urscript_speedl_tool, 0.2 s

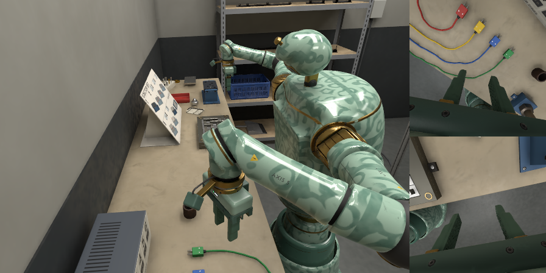R 113 501 1427, 0 100 0, -6 0 100, 60. L 29 451 388, 0 100 0, -50 0 87, 40. Base. Camera 662, -2 50 87, 100 4 0

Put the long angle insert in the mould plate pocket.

halt
